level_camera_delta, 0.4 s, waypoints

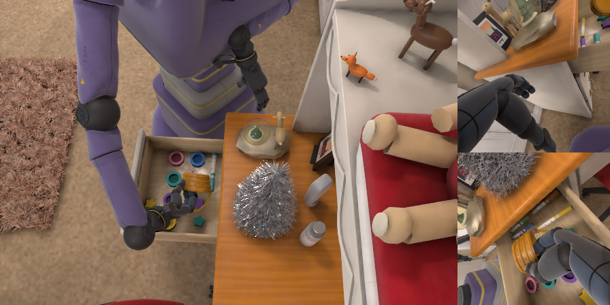R -124 914 315, 6 21 98, 61 76 -20, 0, tips 17 33 105, 26 46 106, 7 46 106. L 66 937 622, -5 100 6, -66 -8 74, 83, tips 17 11 104, 26 -92 107, 7 -92 107. Camera 1657, 0 91 41, 100 0 0

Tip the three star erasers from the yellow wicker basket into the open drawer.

R502495520470495502500t502518492i500487493m500492496 L500500500
